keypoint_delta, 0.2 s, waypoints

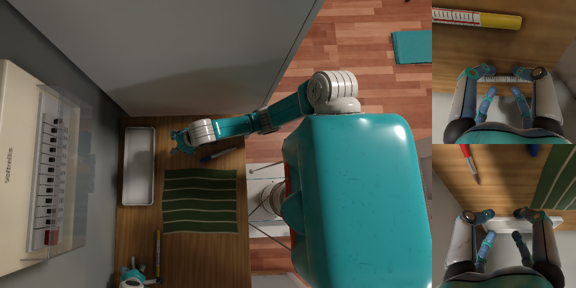R -129 1010 183, -42 91 0, -64 -30 -71, 46, tips 0 -30 124, 30 0 123, 0 30 123, -30 0 123. L -291 1091 -280, -21 98 0, 75 17 -64, 42, tips 0 28 123, 28 0 123, 0 -28 123, -28 0 123. Base. Camera 1111, 0 98 18, 100 0 0

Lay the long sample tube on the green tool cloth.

R500500499497498498503500504i500500500m500500500r500500500 L500504500503501497497499503t500500500i500500500m500500500r500500500 B500500500
